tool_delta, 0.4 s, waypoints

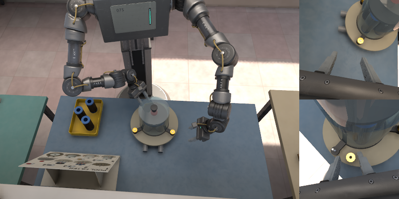R -55 1217 697, 44 82 -36, -63 0 -78, 42. L 193 1135 448, -50 86 7, 14 0 99, 60. Base. Camera 1319, -2 86 50, 100 2 0

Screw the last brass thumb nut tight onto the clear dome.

R484501536500500500500 L500500500 B500500500
